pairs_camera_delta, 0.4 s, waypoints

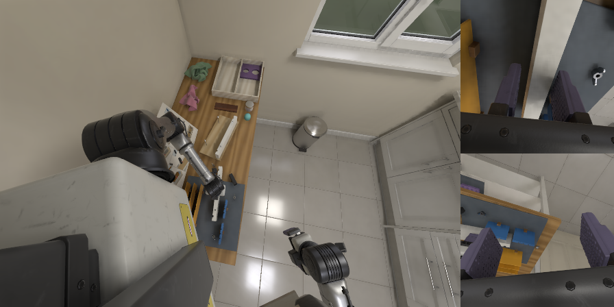R 229 326 535, 0 36 93, 34 88 -34, 94. L -75 215 859, -1 36 93, 100 9 -3, 38. Base. Head 70 69. Camera 1807, 0 -36 -93

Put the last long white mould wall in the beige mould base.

L: position x=+0 y=+9 z=+20 rotation rx=-0.1 ry=+0.0 rz=+0.0 grip=-1 | base forward=+0 left=+0 turn_left=+0.0
